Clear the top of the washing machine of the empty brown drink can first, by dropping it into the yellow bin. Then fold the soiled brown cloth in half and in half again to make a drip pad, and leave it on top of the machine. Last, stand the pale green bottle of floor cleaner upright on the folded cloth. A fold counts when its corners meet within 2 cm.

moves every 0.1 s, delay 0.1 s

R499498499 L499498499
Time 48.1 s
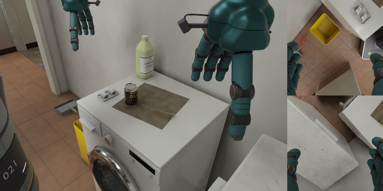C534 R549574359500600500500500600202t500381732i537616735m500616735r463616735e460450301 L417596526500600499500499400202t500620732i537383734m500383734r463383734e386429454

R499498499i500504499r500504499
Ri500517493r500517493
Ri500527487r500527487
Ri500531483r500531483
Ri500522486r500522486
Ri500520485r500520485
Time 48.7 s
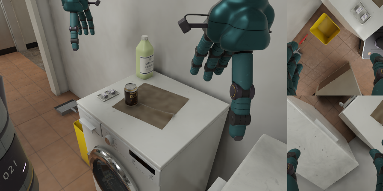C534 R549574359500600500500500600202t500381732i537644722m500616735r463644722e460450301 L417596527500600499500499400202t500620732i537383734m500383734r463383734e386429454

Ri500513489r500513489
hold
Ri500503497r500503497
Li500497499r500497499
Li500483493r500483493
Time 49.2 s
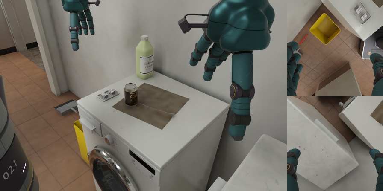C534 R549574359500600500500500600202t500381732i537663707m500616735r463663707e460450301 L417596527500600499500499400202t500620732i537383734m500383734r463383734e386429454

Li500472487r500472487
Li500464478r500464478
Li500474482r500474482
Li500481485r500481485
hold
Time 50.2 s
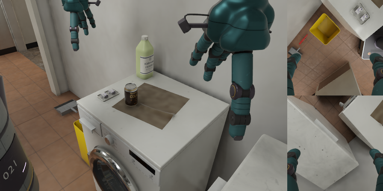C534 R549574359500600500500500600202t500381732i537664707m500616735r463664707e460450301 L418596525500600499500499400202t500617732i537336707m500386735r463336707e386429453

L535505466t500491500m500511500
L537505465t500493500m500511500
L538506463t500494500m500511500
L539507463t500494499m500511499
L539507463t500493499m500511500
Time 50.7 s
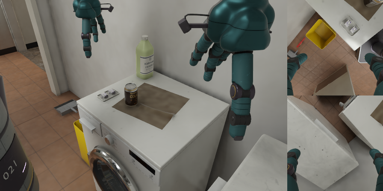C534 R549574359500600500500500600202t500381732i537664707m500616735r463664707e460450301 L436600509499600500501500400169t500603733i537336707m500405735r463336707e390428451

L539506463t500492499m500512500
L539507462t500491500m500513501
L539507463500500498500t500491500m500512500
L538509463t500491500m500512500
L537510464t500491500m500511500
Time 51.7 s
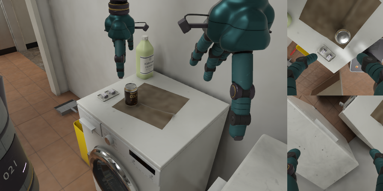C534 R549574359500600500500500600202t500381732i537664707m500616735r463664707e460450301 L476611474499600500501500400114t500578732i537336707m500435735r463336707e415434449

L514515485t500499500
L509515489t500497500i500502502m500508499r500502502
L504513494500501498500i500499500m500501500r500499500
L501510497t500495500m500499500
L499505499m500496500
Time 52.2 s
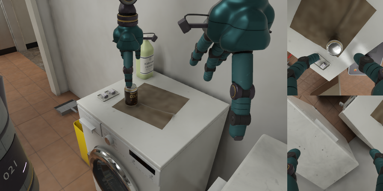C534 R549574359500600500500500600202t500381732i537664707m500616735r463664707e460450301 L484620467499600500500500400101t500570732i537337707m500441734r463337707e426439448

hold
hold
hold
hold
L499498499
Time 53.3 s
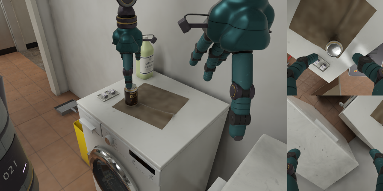C534 R549574359500600500500500600202t500381732i537664707m500616735r463664707e460450301 L483621467500600500500500400101t500566732i537335706m500437734r463335706e426439448

L500527499i500501501m500503500r500501501e523521510
L500536500t500496500i500504503m500507500r500504503e528526511
L501534501t500499500i500501500m500501500r500501500
L500529500t500496500i500501501m500505500r500501501
L499523499t500497500i500497498m500501500r500497498
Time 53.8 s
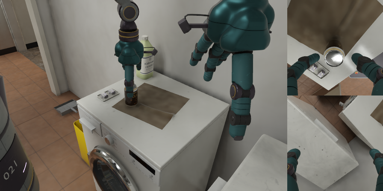C534 R550574359500600500500500600202t500381732i537664707m500616735r463664707e460450301 L484637467499600500500500400094t500564732i537338708m500441734r463338708e435448452

L499518499i500499500m500503500r500499500
L499513499i500500499m500499500r500500499
L500506499
L499501499500500500500
hold
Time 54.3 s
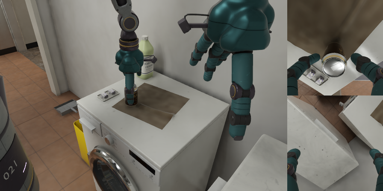C534 R549574359500600500500500600202t500381732i537664707m500616735r463664707e460450301 L484645467500600500500500400090t500561732i537337707m500443734r463337707e442455453

Lt500497500i500499500m500503500r500499500
Lt500491500m500508500
Lt500488494m500512493
Lt500488489m500512488
Lt500489484m500509486
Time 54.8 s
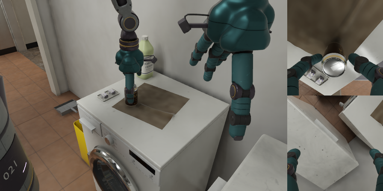C534 R549574359500600500500500600202t500381732i537664707m500616735r463664707e460450301 L484645467500600500500500400070t500551729i537335706m500453730r463335706e442455453

Lt500495491m500504490
Lt500500504i500501501m500502503r500501501
Lt500499507i500504504m500505505r500504504
Lt500496505i500510509m500509503r500510509
Lt500495501i500512510m500509499r500512510
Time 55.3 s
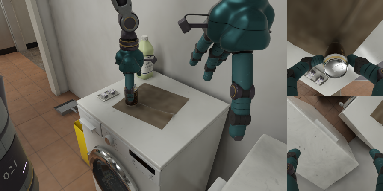C534 R549574359500600500500500600202t500381732i537664707m500616735r463664707e460450301 L484645467500600500500500400062t500547725i537338709m500457725r463338709e442455453

Lt500493497i500511508m500509496r500511508
Li500510508r500510508
Lt500493496i500511507m500507496r500511507
Li500511507r500511507
Li500509505r500509505
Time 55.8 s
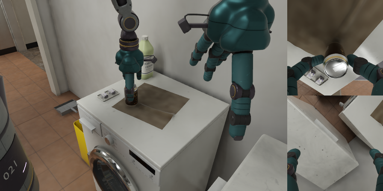C534 R549574359500600500500500600202t500381732i537664707m500616735r463664707e460450301 L484645467500600500500500400060t500546724i537357723m500458724r463357723e442455453

Rt500503500m500498500 L499496499i500509505r500509505
Rt500508500m500492500 L498485500500499500500i500508505r500508505
Rt500512500m500488500 L497473502500498500500i500508504r500508504
Rt500510500m500489500 L491463509500497500500
Rt500508499m500489499 L484462517500497500500
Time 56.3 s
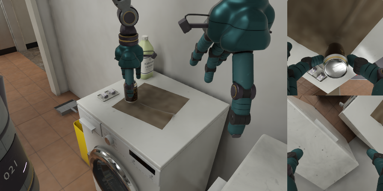C534 R549574359500600500500500600186t500391732i537664707m500605735r463664707e460450301 L484638468500600500502500400060t500546724i537370730m500458724r463370730e438451452

Rt500506499m500489499 L476468529500497500500i500503501r500503501
Rt500506500m500489500 L470478538500496500500
Rt500507500m500488500 L466488543499496501500i500504501r500504501
Rt500508500m500487500 L464494545499496501500
Rt500508500m500488500 L465498545500496501500
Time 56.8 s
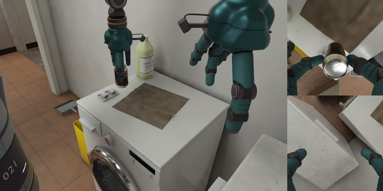C534 R549574359500600500500500600157t500401732i537664707m500587735r463664707e460450301 L470626485500600500508500400060t500546723i537376732m500458724r463376732e421442456

Rt500508500m500488500 L464501544501495501500
Rt500509500m500488500 L464504543501495500500e486510521
Rt500509500m500495500 L465506544501496500500
Rt500510500m500495500 L464507545501496500500
Rt500510500m500496500 L465508544501496500500
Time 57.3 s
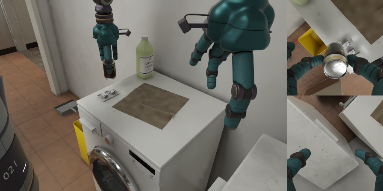C534 R549574359500600500500500600130t500414732i537664707m500572734r463664707e460450301 L452629509500600499515499401060t500546723i537376732m500458724r463376732e411445467

Rt500511500 L465509543501496500500
Rt500510499 L466510543501496500500
Rt500499500m500496500 L466512543502496500500
Rt500504500i500494505m500486499r500494505 L466516541502496500500
Rt500501500i500501500m500501500r500501500 L468521539502495500500
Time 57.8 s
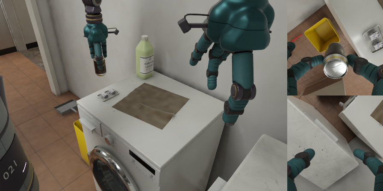C534 R549574359500600500500500600114t500424732i537664707m500566734r463664707e460450301 L435635532500600499522499402060t500546723i537376732m500458724r463376732e405453478

Rt500504500 L469526538502495500500
Rt500501500m500505501 L472532535502496500500
Rt500504500m500503500 L475537531502496499500e492538528
Rt500503500m500501500 L478542526502496499500e493541527
L481545522503496500500e496543525
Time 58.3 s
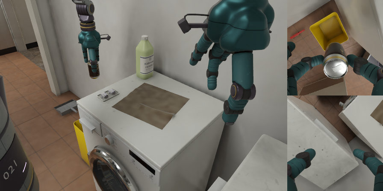C534 R549574359500600500500500600111t500428732i537665706m500567735r463665706e460450301 L420652550500600498530498405060t500546723i537376732m500458724r463376732e400470492

L486548517503496500500e500545523
L489551513503496499500e503547521
L492553509503496499500e505548518
L495554505503496500500
L498554502503497500500
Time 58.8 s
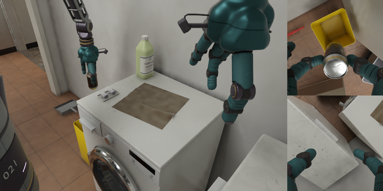C534 R549574359500600500500500600110t500429732i537665706m500567735r463665706e460450301 L414679558500600498537498407060t500546723i537376732m500458724r463376732e398493504

L500554500503497499500
L501553499503496499500
L501552498503496500500
L502547498503497500500
L501543498502497499500
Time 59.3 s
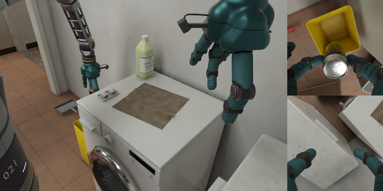C534 R549574359500600500500500600110t500429732i537665706m500567735r463665706e460450301 L413708559499600498543499410060t500546723i537376732m500458724r463376732e401519509

L501536498
L501531498503498499500
L502525498503498500500
L500520499
L501511499
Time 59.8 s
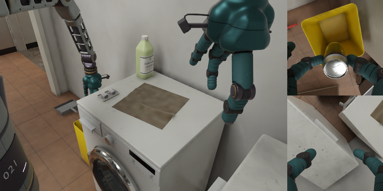C534 R549574359500600500500500600110t500429732i537665706m500567735r463665706e460450301 L414726559500600499547499412060t500546723i537376732m500458724r463376732e402538509

hold
hold
hold
hold
hold
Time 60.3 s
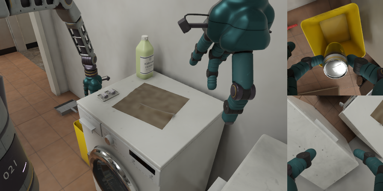C534 R549574359500600500500500600110t500429732i537665706m500567735r463665706e460450301 L414728559500600500547500412060t500546723i537376732m500458724r463376732e403541509

R498498498
R497497498 L500498500
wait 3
Lt500496499m500507498
R499498498 Lt500498499m500503499
Lt500500501m500500501
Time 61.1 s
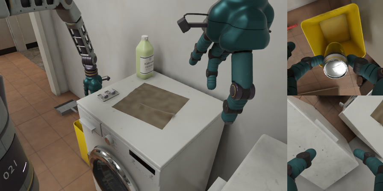C534 R549574359500600500500500600110t500429732i537665706m500567735r463665706e460450301 L414728559500600500547500411061t500546723i537376732m500457724r463376732e403541509

Lt500501503m500499503
Lt500502505m500499505
Lt500502506m500498506
Lt500504506i500497499m500496508r500497499
Lt500505504i500481490m500494506r500481490
Li500473485m500496503r500473485
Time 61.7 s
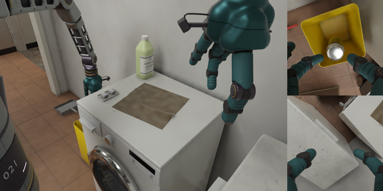C534 R549574359500600500500500600110t500429732i537665706m500567735r463665706e460450301 L414728559500600500547500411069t500550730i537376732m500453732r463376732e403541509

Li500474484r500474484
Li500479485r500479485
Lt500501500i500487490r500487490
Li500492493r500492493
Li500496497r500496497
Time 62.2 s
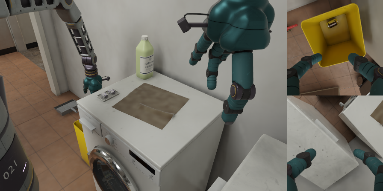C534 R549574359500600500500500600110t500429732i537665706m500567735r463665706e460450301 L414728559500600500547500411076t500553732i537340710m500449735r463340710e403541509

hold
Li500499499r500499499
hold
Li500499499r500499499
L499498499i500495495r500495495
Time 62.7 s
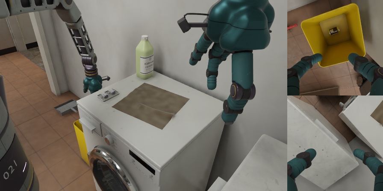C534 R549574359500600500500500600110t500429732i537665706m500567735r463665706e460450301 L414728559500600500547500411077t500554732i537339709m500449735r463339710e403541509

Li500495495r500495495
hold
Li500495496r500495496
hold
Li500497497r500497497
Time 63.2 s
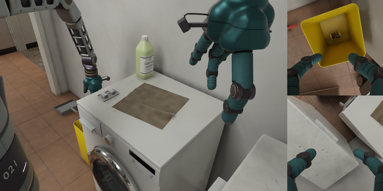C534 R549574359500600500500500600110t500429732i537665706m500567735r463665706e460450301 L414728559500600500547500411077t500554732i537338709m500449735r463339709e403541509

hold
Rm500499500 L499497499
R497501503500499500500t500506500m500494500 L499485499500499499500
R493504508500497500500t500512500m500488500 L499465500500498499500
R490508513500496500500t500512500m500488500 L499448501500497500500
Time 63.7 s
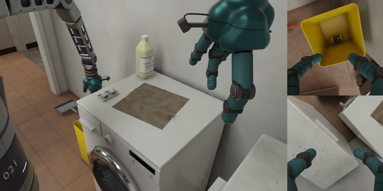C534 R549574359500600500500500600108t500430732i537665706m500566735r463665706e460450301 L414727559500600500547500412077t500554732i537335706m500449735r463336706e402539509

R489509514500496499500t500512500m500488500 L499441499499497500500
R489510515500495499500t500512497m500488493 L499440499499497500500e497451497
R488510517500494499500t500512491m500488486 L498440500498497500500t500499500m500501500
R488511518501494500500t500511486m500489481 L499440500498497501500t500493491m500507491
R487513519501494500500t500510482m500489483 L499440499497497501500t500489484m500512480
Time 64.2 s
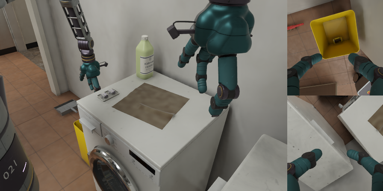C534 R544579368501600500491500600067t500449729i537665706m500544727r463665706e460451305 L414699559501600503552502414077t500554732i537335706m500449735r463336706e401511508

R487514519500494500500t500512484m500490490 L500440499t500488478m500512478
R486513521500494500500m500497496 L498440500498498500500t500489483m500510486
R486513521501494499500t500506495m500497499 L498440499498497500500t500492490m500503494
R486513520501494499500t500503499m500498500 L498439499498497500500m500502498
R487513520501494500500t500498506i500499501m500497499r500499501 L499439498498497501500m500504500
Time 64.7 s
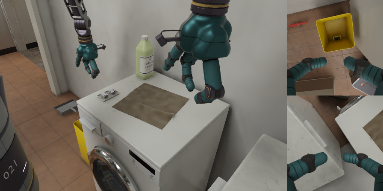C534 R538587379500600500481500598038t500466707i537665706m500533711r463665706e462453311 L414669559501600502556501417042t500536709i537335706m500466711r463336706e400485500

R487512520501494500500t500497506i500494505m500490497r500494505 L499439499498497501500t500501503m500501500
R487513520500493500500t500499499i500499500m500499500r500499500 L500440497498497501500t500505507i500504503m500507498r500504503e494466481
R486514520500493499500t500502497i500501499m500502501r500501499 L502440495498497500500t500499501i500501500m500501500r500501500e493467480
R486513521501494499500 L502441491498497500500i500499499r500499499
R486513520501494499500t500502499 L506441488498498500500
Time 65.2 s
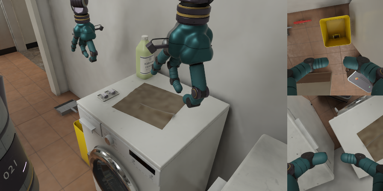C534 R531595390500600499469501595035t500465709i537662708m500528710r463662708e463457317 L414638558500600502560502420037t500536710i537338708m500471709r463339708e397463488

R487513520501494500500 L509443482498498501500t500498499
R487513521501494500500 L512446476498497501500
R487514520501494500500 L517453469498497501500
R486513520501493499500 L520460463498497500500
R486513520501493499500 L524469457498498500500
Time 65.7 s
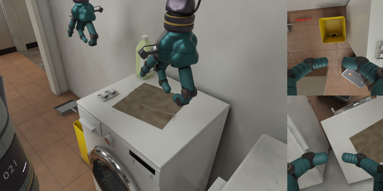C534 R525603401500600500459500591035t500467708i537664707m500530710r463664707e464461325 L420611548501600502565501424035t500533708i537336706m500470710r463336706e394444471

R486513521501494499500 L526478452498498500500
R487513521501494499500 L529487449497498501500
R487513521500494500500 L530493449497497501500
R490509515500495500500 L523497462
L510498481
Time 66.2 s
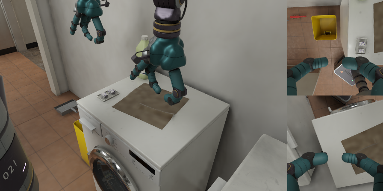C534 R518611412500600500448500586035t500467708i537664707m500530710r463664707e465466333 L434601525500600502569501427035t500533708i537336706m500470710r463336706e393433458

R498499500
L498498499498500499500
hold
R497502503501499500500 L509498488
R492508512501496500500 L524497471500498500500
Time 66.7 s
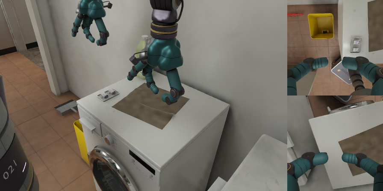C534 R517613414500600500447500585035t500467708i537664707m500530710r463664707e465467334 L437602520500600500569500428035t500533708i537336706m500470710r463336706e393432457

R488513519500494500500 L538497460501497500500
R486514521500494499500 L544498459500497500500e513501497
R486513521500494499500 L547498464500498500500
R486513521501494499500 L548499469499498500500
R487514521501493499500 L552498474499498499500
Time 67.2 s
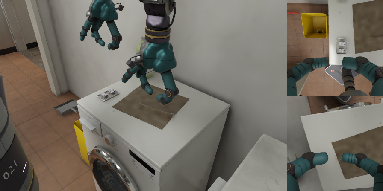C534 R512619423500600499439500579035t500467708i537664707m500530710r463664707e465472342 L456601504499600501572501431035t500533708i537336706m500470710r463336706e398431454

R487515519501493500500 L554498479499498499500
R487514519501494500500 L555498485499498499500
R487514519501494500500 L556498489500497499500
R487513519501494499500 L556500493500497498500
R488513518501494499500 L556503495500498498500
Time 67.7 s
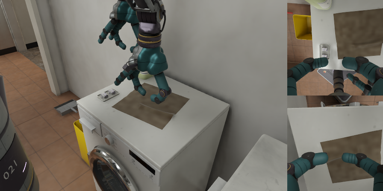C534 R506628434500600500430500572035t500467708i537664707m500530710r463664707e465479350 L484601495499600500576501435035t500533708i537336706m500470710r463336706e414437454

R489512516501495499500 L554510496500498498500e539527507
R490513515501495500500 L553517496501498498500e540531507
R491512514501495500500 L548527496501498498500
R491511513501496500500 L542535496501498497500
R491510512501496500500 L531542497501498497500
